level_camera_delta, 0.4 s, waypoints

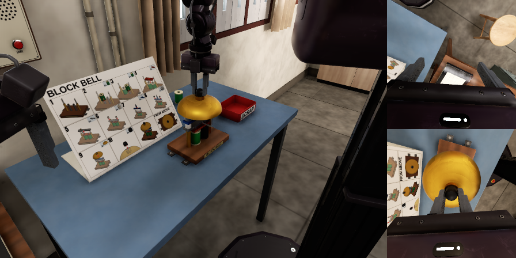R 20 344 740, 0 100 0, 93 0 -37, 25. L -219 225 204, 0 100 0, -29 0 -96, 110. Base. Camera 1382, 0 56 83, 100 0 0

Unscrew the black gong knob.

R500499500500398499491 L500500500 B500500500
